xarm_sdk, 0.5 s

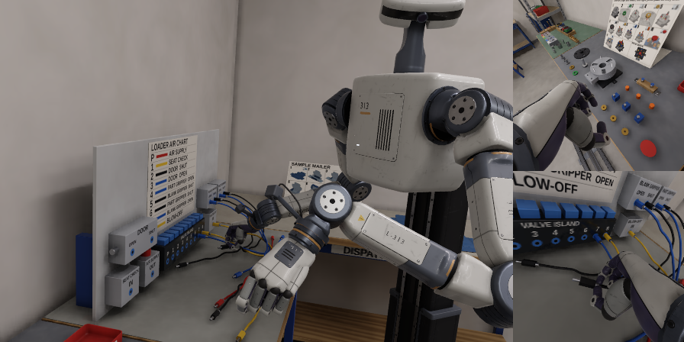R 288 -528 52, 37 -7 -93, 8 -99 10, 0, tips 18 37 107, 19 52 108, 7 45 63, -10 43 56, -22 42 51. L 524 198 228, 20 -29 -93, -82 -57 0, 18, tips 17 -24 106, 17 -70 107, 6 -44 74, -10 -40 66, -22 -39 60. Base. Camera 804 788 574, -41 -90 -16, -91 41 7
right.set_servo_cartesian([287.8, -527.5, 52.5, 173.7, -20.9, 6.9])
right.set_gripper_position(0)
right.move_thumb(17.7, 36.6, 106.8)
right.move_index(19.1, 52.1, 108.2)
right.move_middle(6.7, 45.0, 62.6)
right.move_ring(-10.0, 42.9, 55.8)
right.move_little(-22.0, 42.1, 50.8)
left.set_servo_cartesian([523.6, 197.5, 228.5, 180.0, -20.9, -55.1])
left.set_gripper_position(163)
left.move_thumb(17.2, -23.5, 106.4)
left.move_index(17.2, -70.1, 107.1)
left.move_middle(6.4, -43.8, 73.9)
left.move_ring(-10.2, -40.3, 65.8)
left.move_little(-21.8, -38.7, 59.9)
base.move(0.0, 0.0, 0.0)

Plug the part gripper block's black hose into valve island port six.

right.set_servo_cartesian([301.2, -588.5, 53.9, 166.0, -20.9, -27.9])
right.move_thumb(19.7, 56.1, 94.3)
right.move_index(23.1, 34.6, 94.8)
right.move_middle(6.7, 44.6, 63.0)
right.move_ring(-10.3, 43.3, 55.9)
right.move_little(-21.4, 41.3, 51.1)
left.set_servo_cartesian([523.9, 197.3, 228.3, 180.0, -20.9, -55.2])
left.set_gripper_position(165)
left.move_thumb(17.2, -22.6, 106.4)
left.move_middle(6.2, -43.9, 73.5)
left.move_ring(-10.2, -40.5, 65.4)
left.move_little(-21.5, -38.7, 59.8)
base.move(-0.1, 0.0, 0.0)
